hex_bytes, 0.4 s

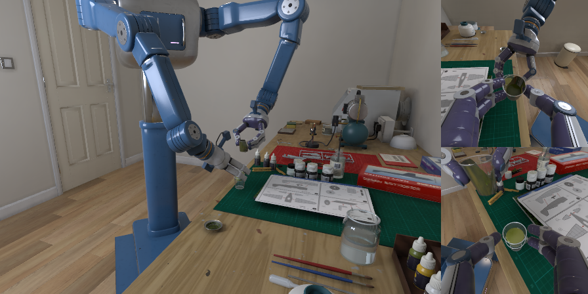R 56 287 762, 63 60 49, 61 1 -79, 43, tips 0 -31 145, 12 30 147, -12 29 146. L 82 210 832, -41 57 -71, -87 0 50, 26, tips 0 22 145, 12 -23 146, -12 -20 145. Camera 1086, 0 26 97, 100 0 0

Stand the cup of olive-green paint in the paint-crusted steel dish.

8217FF7248008008008F18007DF7F58008218008008317FD800800800800800800E7F800800800800800800800800800
